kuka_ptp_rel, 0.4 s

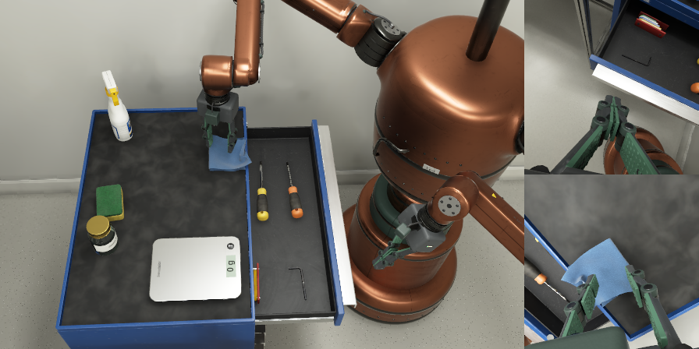R joints 115 97 -106 120 106 -79 17, 517 -426 166, 0 0 -100, 41 -91 0, 50. L joints 65 62 -43 144 73 -90 55, 515 116 163, 36 -24 -90, -57 -82 0, 0. Torso joints 304. Camera 1183 295 1369, -45 -38 -81, -67 74 2

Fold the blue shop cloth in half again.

R: PTP_REL {A1 1.55, A2 -0.27, A3 -2.32, A4 -0.72, A5 0.09, A6 0.60, A7 17.43}
R: GRIP(46.0)
L: GRIP(0.1)
